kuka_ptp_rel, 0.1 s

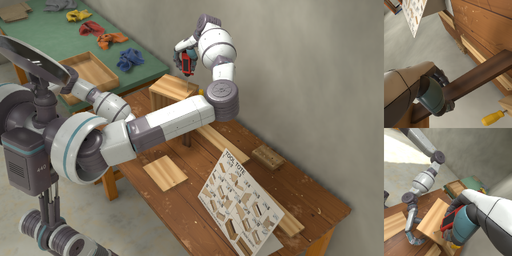R joints 117 44 -92 83 125 -77 -53, 727 -171 519, 1 -5 -100, -1 100 -5, 35, tips 14 29 152, 30 82 154, 6 87 154. L joints 86 23 -113 101 -46 -52 32, 723 -152 220, 100 -5 0, 5 100 0, 43, tips 21 -31 153, 30 -95 154, 6 -95 154. Torso joints 540. Base. Camera -608 -969 1500, 65 38 -66, 49 -87 -1

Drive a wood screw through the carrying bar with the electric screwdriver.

R: PTP_REL {A1 0.27, A2 -0.24, A3 0.41, A4 -0.63, A5 0.14, A6 -0.77, A7 0.08}
R: GRIP(20.0)
R: SET_thumb({thumb_x -1.7, thumb_y -0.3, thumb_z 0.1})
R: SET_middle({middle_x -0.3, middle_y 1.0, middle_z 1.4})
L: PTP_REL {A1 -0.05, A2 -0.05, A3 -0.01, A4 -0.13, A5 -0.02, A6 0.06, A7 0.08}
L: GRIP(28.1)
